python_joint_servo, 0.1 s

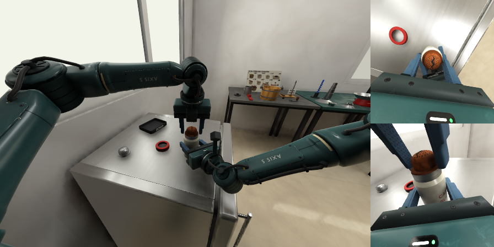R joints 107 16 -126 115 -11 -58 -54, 515 73 905, 79 59 -14, 60 -80 0, 60. L joints 116 22 -98 89 -79 88 73, 504 67 972, 24 3 -97, 12 -99 0, 55. Torso joints 251. Base. Camera 119 17 1207, 87 17 -47, 19 -98 0
right.servo_j([1.863, 0.280, -2.194, 2.008, -0.188, -1.011, -0.944])
right.gripper.move(0.060)
left.servo_j([2.026, 0.388, -1.713, 1.561, -1.382, 1.537, 1.270])
left.gripper.move(0.055)
torso.move(0.251)
base.move(0.000, 0.000, 0.000)

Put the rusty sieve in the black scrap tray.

right.servo_j([1.863, 0.280, -2.194, 2.009, -0.188, -1.011, -0.944])
right.gripper.move(0.050)
left.servo_j([2.026, 0.388, -1.713, 1.561, -1.382, 1.537, 1.271])
left.gripper.move(0.048)
